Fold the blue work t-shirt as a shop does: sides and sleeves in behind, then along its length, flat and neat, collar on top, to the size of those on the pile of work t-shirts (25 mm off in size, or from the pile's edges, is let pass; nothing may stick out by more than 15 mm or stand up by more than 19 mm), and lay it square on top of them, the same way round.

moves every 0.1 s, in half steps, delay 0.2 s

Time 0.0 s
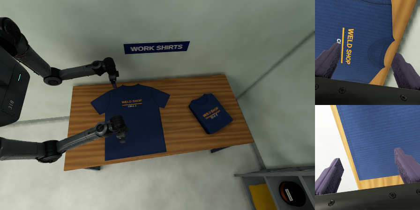C563 R467740316500600500485500599094e384699282 L438753427500600500485500599094e352701398

hold
R508490503500500496500
R520476507503500490500
R531462511502500484500
R538454515502500480500
R542448517504500477500
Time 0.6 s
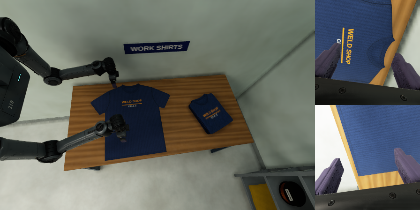C563 R470735318507600501485500599094e386698281 L438753427500600500485500599094e352701398

R546442518505500474500
R549440519505500474500
R546442518503500475500
R546442518503500475500
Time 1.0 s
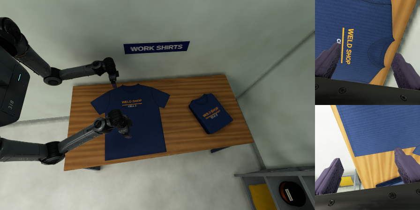C563 R480723322525597504485500599094e391697279 L438753427500600500485500599094e352701398

R544444517504500477500
R537450515504500479500
R531458513503500481500
R521474509502500488500
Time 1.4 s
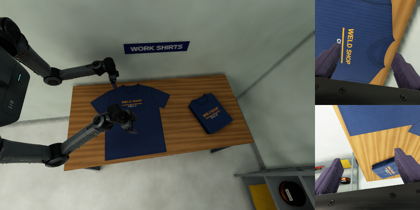C563 R490710325542591506485500599094e397695276 L438753427500600500485500599094e352701398

hold
hold
hold
R500500500
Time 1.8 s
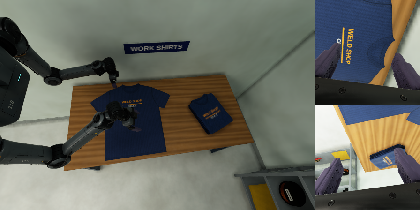C563 R492707327546588507485500599094e399694275 L438753427500600500485500599094e352701398

R499500498500498500500
R496504495500490500500
R493510492501480502500
R489512489501474502500
R487512490500472500500
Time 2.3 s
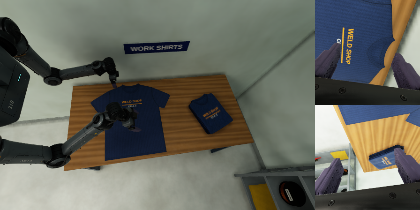C563 R492707326546588509479500598094e395695278 L438753427500600500485500599094e352701398

R489512489500472500500
R492510490499478503500
R494506496498488501500
hold
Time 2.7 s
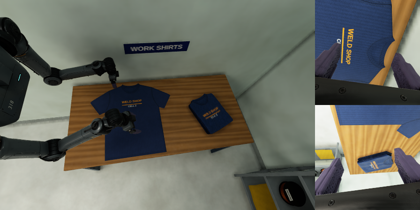C563 R489710324542589519460499591094e388697286 L438753427500600500485500599094e352701398

R499500498500500500500
hold
hold
R493514494498494501469 L499506503500492500469
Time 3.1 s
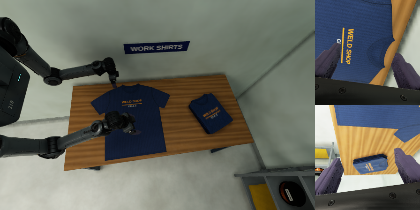C563 R489711323541589520456500590094e387697287 L438753427500600500485500599094e352701398

R487528490496488502500 L496512506500484500500
R481538486495484504500 L494516507500480500500
R481540486493482505500 L495518509500478500500
R480544482493482503500 L495520509500476500500
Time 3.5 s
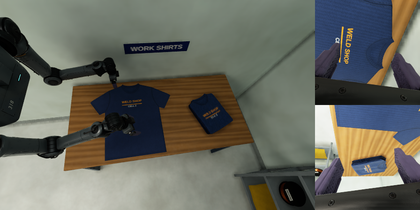C563 R487714322539590521451501587094e384698288 L437755428500600500477500597085e352701398

R477546481493480503500 L493522509500474500500
R475552480492478506500 L493524509500472500500
R475554480492476506500 L494524511500470500500
R472556479491474504500 L494524511500468500500
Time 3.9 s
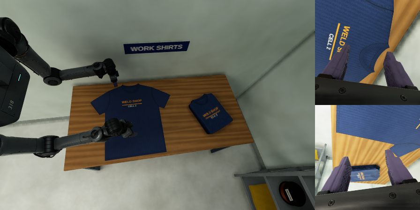C563 R482725318533592521438504579063e379699289 L436760430500600500459500591063e352702397

R470558475489474505500 L494528511500466500500
R472560473489474505500 L492528512500466500500
R472562475490472506500 L492528512502466499500
R469564476490472506500 L491528515502464499500
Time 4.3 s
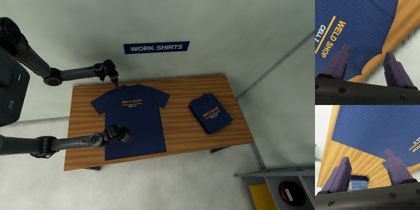C563 R476737313526595520424507565063e375700287 L434766433500600500438500578063e353701396

R468564474490472506500 L493530514500464500500
R469564472490472506500 L494530511500464500500
R470562474491472504500 L494528511500464500500
R470562474491472504500 L493528514500464500500
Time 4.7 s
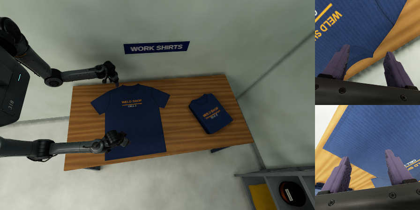C563 R469751307517597517411508546063e373701282 L432772436500600500419500558063e355701394

R469562476490472506500 L491528515500464500500
R472560475490472506500 L492528512500466500500
R474558474492472506500 L494526511500468500500
R472556475491474504500 L494526511501468502500
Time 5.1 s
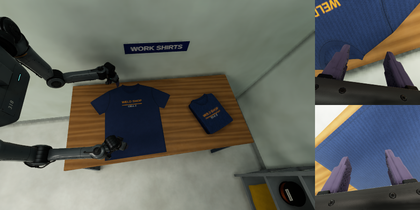C563 R463765301510599512403507525063e373701274 L431778439500600500406500534063e359701392

R474554478491476504500 L494524511503468501500
R476550478492478506500 L493524509502470499500
R478546479493478505500 L493524509500474500500
R479544480493480503500 L496520510500476500500
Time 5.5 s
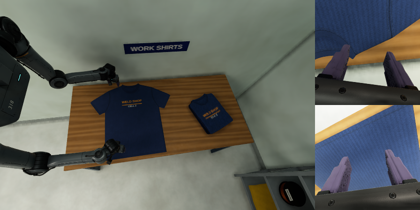C563 R457778296504600506400504505063e374701266 L429784441500600500400500510063e363700391

R481540484493482503500 L496518510500476500500
R482536483494484502500 L494516507500480500500
R486530486496486502500 L496512506500484500500
R492518490 L497508503500490500500
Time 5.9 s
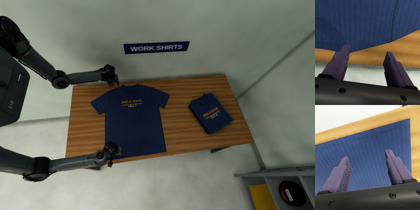C563 R452787292501600501400501490063e376700260 L428789443500600500400500491063e367699391

R499504498498498501500
hold
hold
R498512501 L500512500
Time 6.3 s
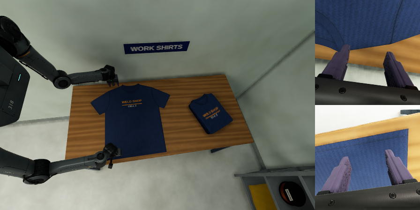C563 R451790290500600499401500485063e377700259 L428790444500600500401500485063e368699391

R500524500 L500524500
R499532498 L501532497
R499536498 L499536498
R499542498503500501500 L500540500
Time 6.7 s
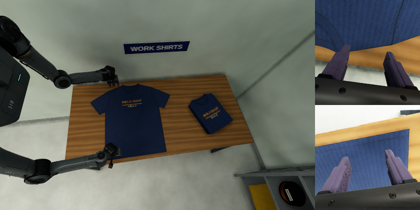C563 R451794290500600499401500485063e379699259 L428794444500600500401500485063e370698392

R502542499 L500542500
R500540500 L502540499
R500538500 L500538500
R498534501 L500532500
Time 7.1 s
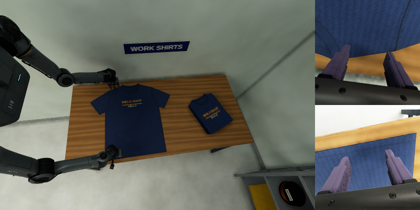C563 R451803290500600501401500485063e384698260 L428803443500600500401500485063e374697396

R502526499 L500526500
R500516500 L500514500
R500504500
R498500501500498500500 L499500498
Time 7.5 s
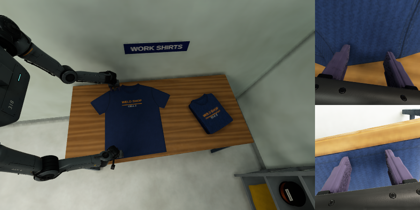C563 R451810290500600500401500485063e388697263 L428809443500600500401500485063e377695400

hold
R500500500
hold
L500502500
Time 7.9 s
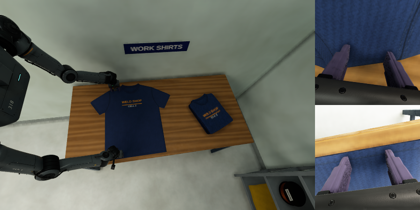C563 R451810290500600500401500485063e388698263 L428810443500600500401500485063e377695400

R500504500 L500504500
R500506500 L500506500
R500506500 L501506502
R500504500 L501506502
R501502502 L500506500
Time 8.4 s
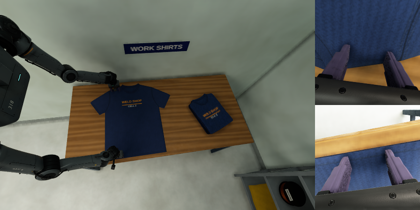C563 R451811290500600501401500485063e389697263 L428811443500600500401500485063e378695401

L500506500
R500502500 L500506500
L500504500
hold
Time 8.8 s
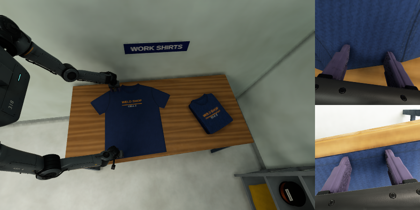C563 R451811290500600501401500485063e389697264 L428812443500600500401500485063e378694402

hold
R500502500 L499504498
R500504500 L499506498
R500504500
R499504498 L497506499
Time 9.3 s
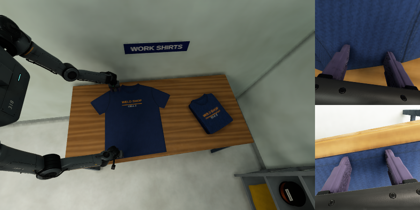C563 R451812290500600500401500485063e390697264 L428812443500600500401500485063e379694403

hold
R499504498
hold
hold
hold
R499502498
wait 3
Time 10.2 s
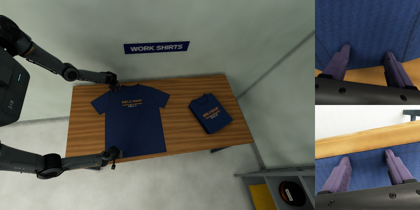C563 R451812290500600500401500485063e390697264 L428812443500600500401500485063e379694403

hold
R499504498500500500494 L497506499502500499494
hold
hold
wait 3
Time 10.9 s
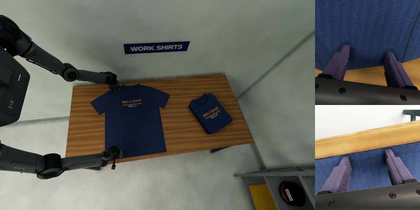C563 R451812290500600500401500485058e390697264 L428812443500600500401500485059e378694402

R497502499500500500494 L497508497500500500494
R497504499
hold
hold
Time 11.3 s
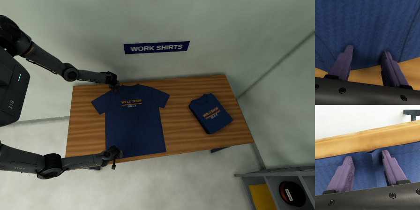C563 R451812290500600500401500485051e390697264 L428812443500600500401500485051e379694403

R497504497500500500495 L495506498500500500495
hold
R495506498
hold
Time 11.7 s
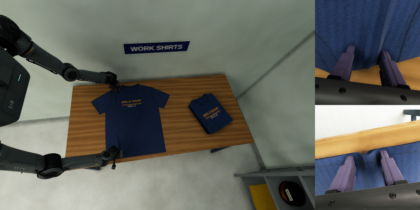C563 R452812290500600501401500485046e390697264 L428812443501600500401501485047e379694402

R495504498500500500495 L495508498501500502494
hold
hold
hold
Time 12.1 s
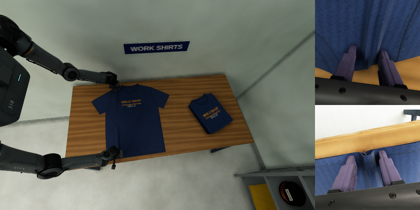C563 R451812290500600501401500485042e390697264 L428812444500600500401500485041e379694403

R497506497501500502494 L494508496500500500495
L494506496
hold
L494508496
R495504498500500500495 L494508496500500500494
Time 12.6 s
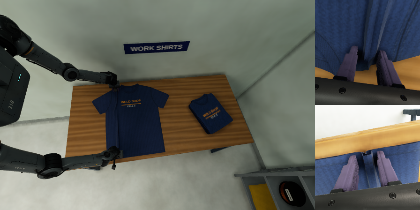C563 R452812290500600501401500484036e391697264 L429812444501600501401501485036e379694402

hold
hold
R495506498
R495506498498500501495 L494510496499500503495
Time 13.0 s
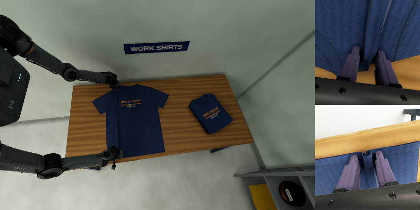C563 R452812290500600501401500484031e390697264 L429812444501600501401501485030e379694402

hold
L492508497500500500500
L492506497
R494504496500500500494 L492506497500498500495
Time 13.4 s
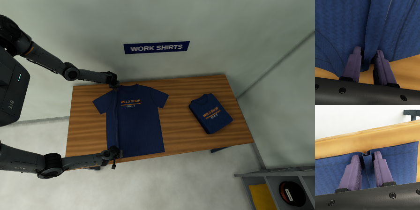C563 R452812290500600500401500484026e391697265 L429812444500600500401500486025e379694403

hold
L494508496
hold
R494506496501500502495 L494508496501500502494
hold
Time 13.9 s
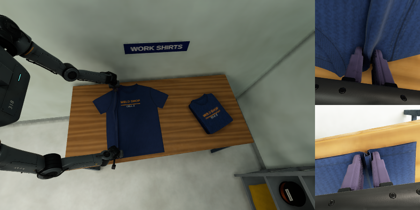C563 R452812290500600500401500484020e390697264 L429812444501600500401501485021e379694402

L492506497
hold
R495504498500502500494 L494506496498500501495
hold
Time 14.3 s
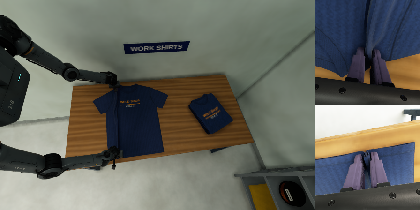C563 R452812290500600501401500484016e390697264 L429812443500600501401501485015e379694402

R494506496
L494508496
hold
hold
R494504496498500501497 L492508497500500500496
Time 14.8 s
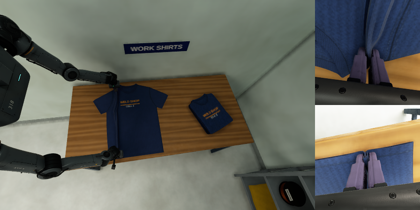C563 R452812290500600501401500485010e390697264 L429812443500600500401500485011e379694403

R494504496498500501505
hold
L494508496501500502504
R494506496
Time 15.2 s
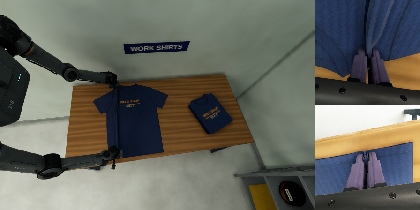C563 R452812290500600500401500485009e390697264 L429812444501600500401501485006e379694402

R494506496501500502515
R494504496501500502495 L492508497500500500490
hold
hold
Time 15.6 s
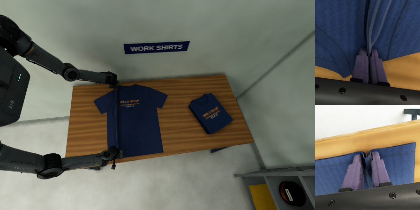C563 R452812290500600501401500485020e390697264 L429812444501600501401501485006e379694402

R497506497
hold
R495504498
hold
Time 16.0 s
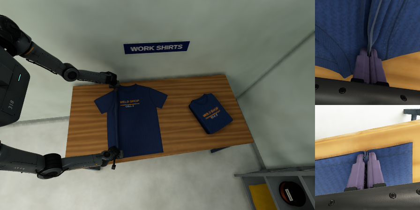C563 R452812290500600501401500485004e391697264 L429812444501600501401501485004e379694402

hold
hold
R494506496
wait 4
R494494496498500501500 L492496497499500503500
R494484496 L492484497
R497474497498500501500 L497474497499500503500
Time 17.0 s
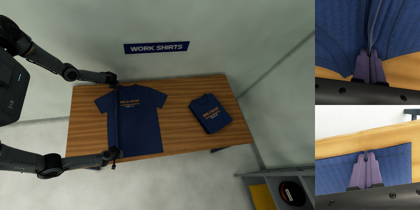C563 R451811290500600500401500485004e390697264 L428811443500600500401500485004e378695402

R502466499 L500468500
R502462499 L501464502
R501462497 L500462500
R499460498 L501460502
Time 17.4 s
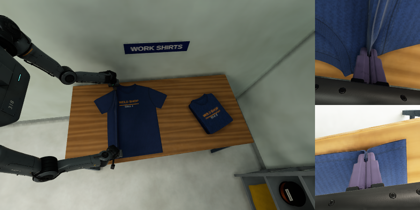C563 R451804290500600500401500485004e385698260 L428805443499600500401499485004e375696396

R500456500 L502458504
R502456499 L501454502
R502454499 L502452499
R503452501 L503452501
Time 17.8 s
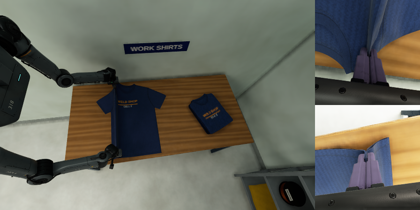C563 R451795290500600500401500485004e380699258 L428795443499600500401499485004e371698392

R503450501 L502452504
R503452501 L503452503
R504452500 L504452500
R506450500 L507450501
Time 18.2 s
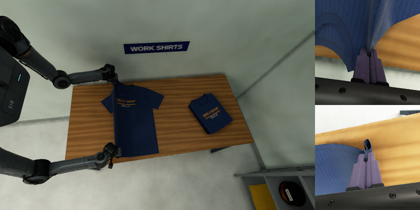C563 R452784290500600500401500485004e376700259 L428784444499600500401499485004e366699391

R509450501 L508450503
R512452502 L510452504
R513452501 L512454504
R515452500 L514454503
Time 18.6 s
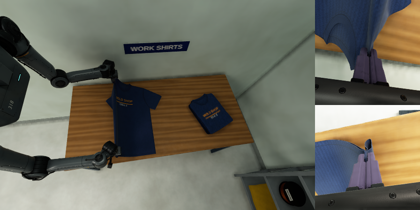C563 R454773290500600500401500485004e374701265 L430773444499600500401499485004e363700394

R516456502 L514454503
R516458502 L516456502
R516458502 L517458504
R518460501 L519460503
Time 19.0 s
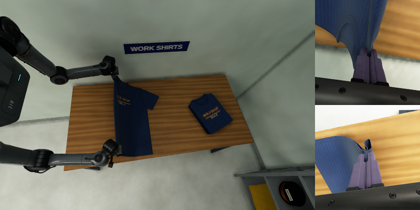C563 R457763290500600500401500485004e375701274 L433763444499600500401499485004e361700401

R518462501 L519462503
R516466502 L517466504
R514470503 L515470505
R513474501 L512474504
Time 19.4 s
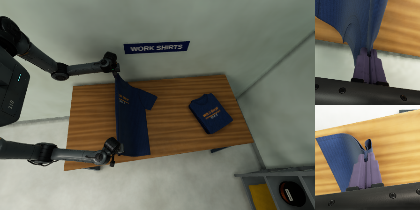C563 R461754291500600500401500485004e378700281 L437755445499600500401499485004e362699408

R511478500 L512478502
R506486500 L507488501
R503496501
hold
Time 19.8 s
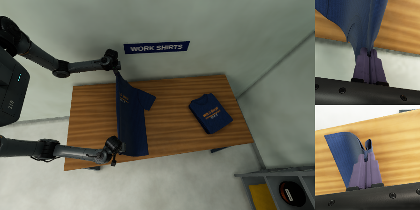C563 R463750291500600500401500485004e380699285 L440750445499600500401499485004e363698411

hold
hold
hold
hold
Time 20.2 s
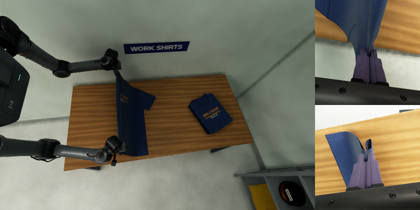C563 R463750291500600500401500485004e380699285 L440750445499600500401499485004e363698411

hold
L500498500
hold
hold
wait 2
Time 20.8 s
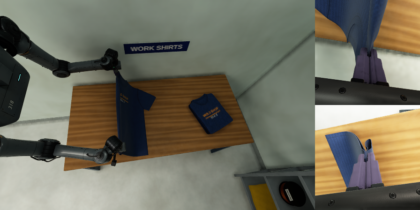C563 R463750291500600500401500485004e380699285 L440750445499600500401499485004e363698411

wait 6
Le495502493
Le488506486
Le486506482
Le488506481
hold
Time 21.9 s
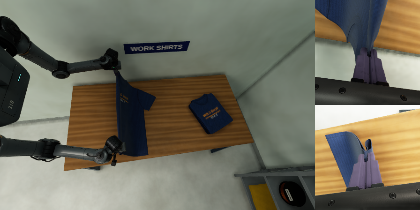C563 R463750291500600499401500485004e380699285 L440750445499600500401499485004e361699409

Le493504483
hold
Le498502484
hold
